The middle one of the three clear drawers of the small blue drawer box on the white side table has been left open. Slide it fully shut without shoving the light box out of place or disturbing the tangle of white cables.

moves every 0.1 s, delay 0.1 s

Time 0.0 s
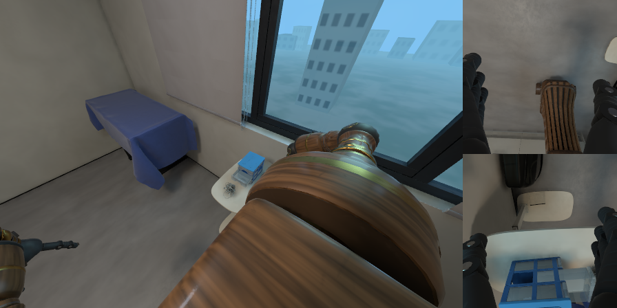C542 R575686403500600500437500422126t500425645i523574647m500574647r477574647e587567344 L331661285500600500563500577126t500576645i523426647m500426647r477426647e397607231

hold
R491500501502500498500
R476500504505500496500
R465500505508499494500
R462500505509499493500
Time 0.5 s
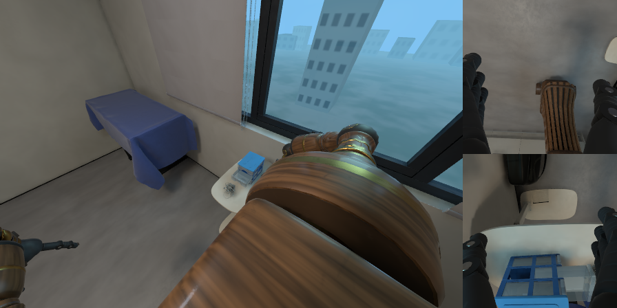C542 R568686404504600505437507422126t500425645i523574647m500574647r477574647e587568344 L331661285500600500563500577126t500576645i523426647m500426647r477426647e397607231

R461500506509499493500
R458500507510499493500
R455500507511499492500
R452499507512499491500
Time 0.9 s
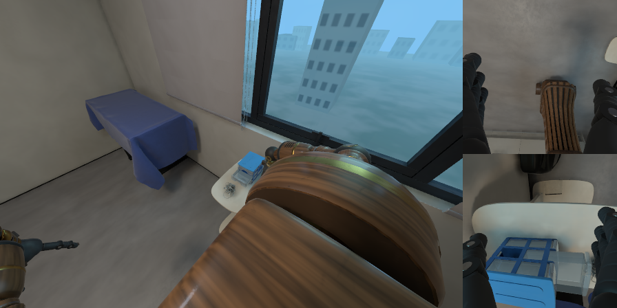C542 R550686407515597519440524424126t500425645i523574647m500574647r477574647e587582338 L331661285500600500563500577126t500576645i523426647m500426647r477426647e397607231

R448499508513499490500
R446500509513499490500
R445500509513499490500
R447502509513499490500
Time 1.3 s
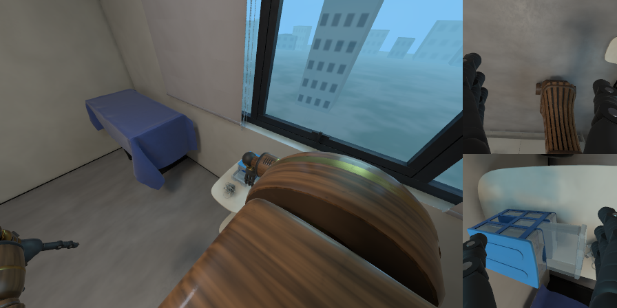C542 R527686411527589537446546430126t500425645i523574647m500574647r477574647e572610330 L331661285500600500563500577126t500576645i523426647m500426647r477426647e397607231

R450504509512499490500
R460507510511499491500
R473510511509499493500
R486510509505499495500
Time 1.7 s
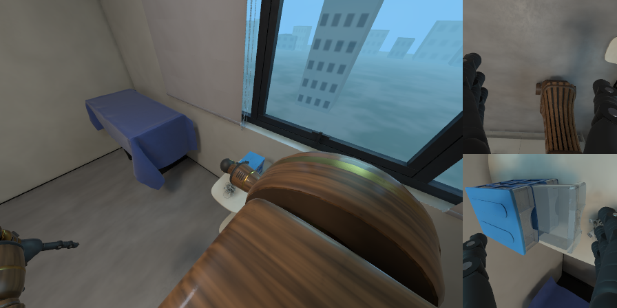C542 R509687415537579550452562438126t500425645i523574647m500574647r477574647e545628323 L331661285500600500563500577126t500576645i523426647m500426647r477426647e397607231

R496506504502499497500
hold
hold
hold
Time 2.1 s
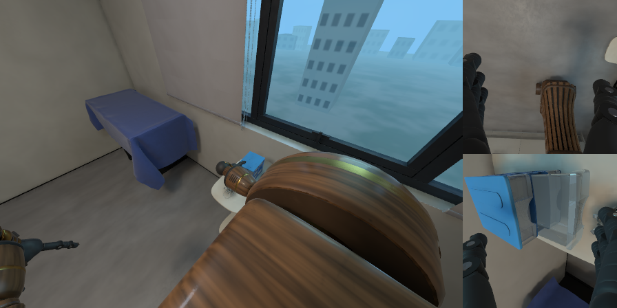C542 R505689418540574554456567440126t500425645i523574647m500574647r477574647e536630322 L331661285500600500563500577126t500576645i523426647m500426647r477426647e397607231

hold
R505510506
R510518513
R513515518
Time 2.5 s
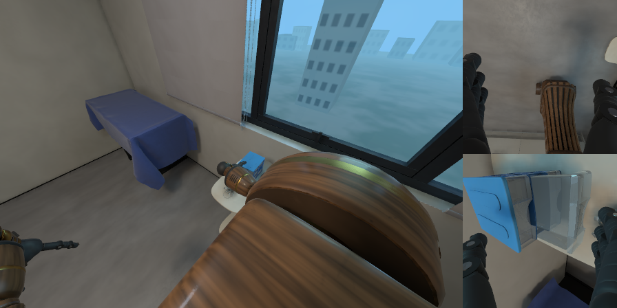C542 R506691419540574554456567440126t500425645i523574647m500574647r477574647e536630323 L331661285500600500563500577126t500576645i523426647m500426647r477426647e397607231

R516508520 L501499500
R517502522
R518499522
R517499522
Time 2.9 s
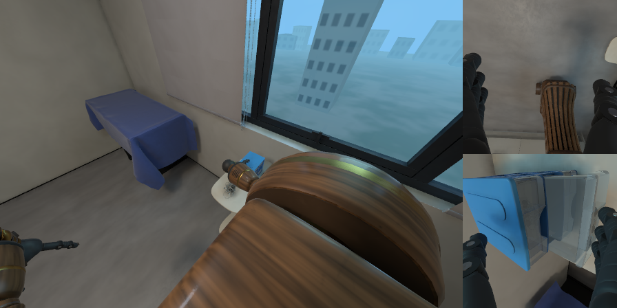C542 R513695429540574554456567440126t500425645i523574647m500574647r477574647e534626328 L331661285500600500563500577126t500576645i523426647m500426647r477426647e397607231

R517500522
R513499518
R510499513
R507499509
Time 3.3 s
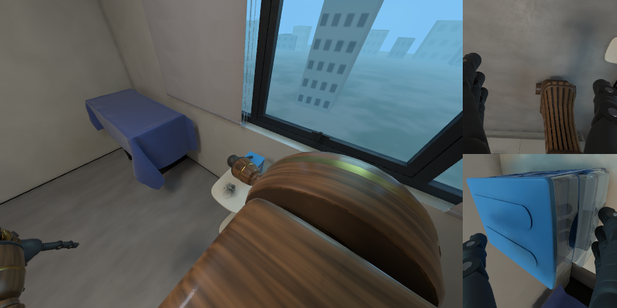C542 R520695438540574554456567440126t500425645i523574647m500574647r477574647e533622334 L331661285500600500563500577126t500576645i523426647m500426647r477426647e397607231

R505499506
R503500503
R502500502
hold
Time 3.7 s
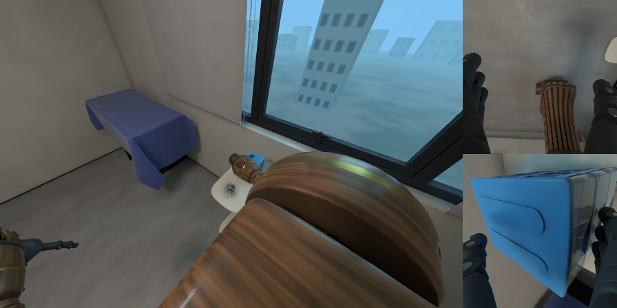C542 R522695440540574554456567440126t500425645i523574647m500574647r477574647e532620337 L331661285500600500563500577126t500576645i523426647m500426647r477426647e397607231

hold
hold
R494497491
R487493482
R483486476
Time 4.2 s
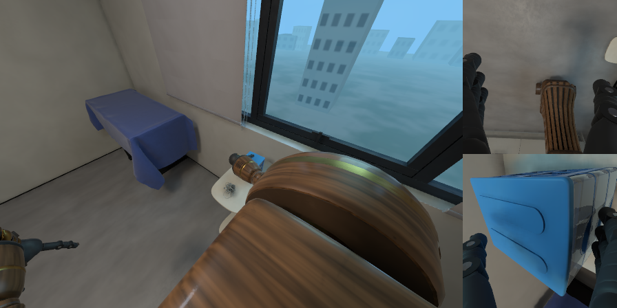C542 R521695439540574554456567440126t500425645i523574647m500574647r477574647e532621336 L331661285500600500563500577126t500576645i523426647m500426647r477426647e397607231

R482477475
R483471476
R486468481500500500500
R490472487
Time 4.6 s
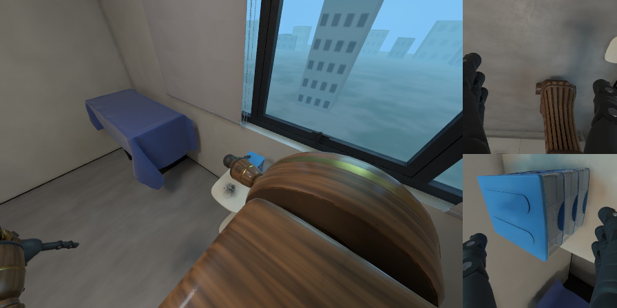C542 R513686429540574554456567440126t500425645i523574647m500574647r477574647e539625329 L331661285500600500563500577126t500576645i523426647m500426647r477426647e397607231

R494479492
R497488496
R500496499
hold
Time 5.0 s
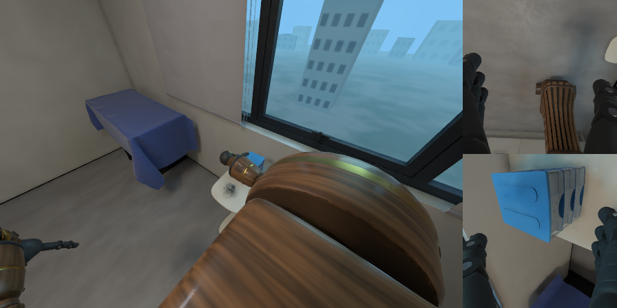C542 R510677424540574554456567440126t500425645i523574647m500574647r477574647e543625328 L331661285500600500563500577126t500576645i523426647m500426647r477426647e397607231

hold
hold
hold
hold
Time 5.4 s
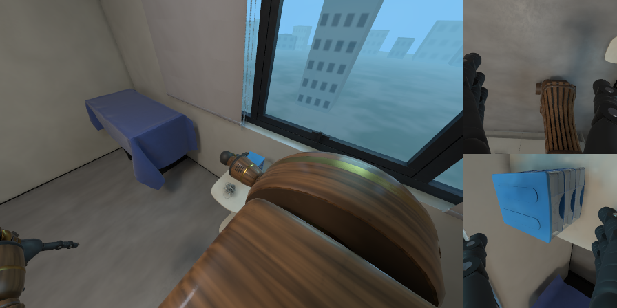C542 R510677424540574554456567440126t500425645i523574647m500574647r477574647e543625329 L331661285500600500563500577126t500576645i523426647m500426647r477426647e397607231

hold
hold
hold
hold
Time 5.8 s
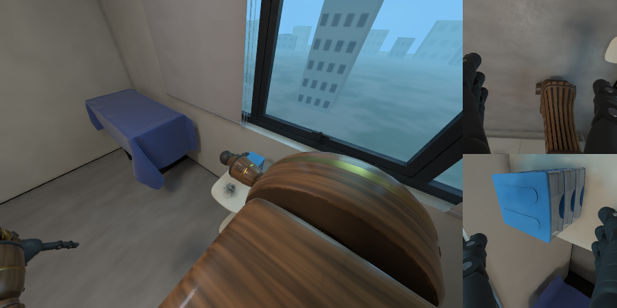C542 R510677424540574554456567440126t500425645i523574647m500574647r477574647e543625329 L331661285500600500563500577126t500576645i523426647m500426647r477426647e397607231

hold
hold
hold
hold
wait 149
done
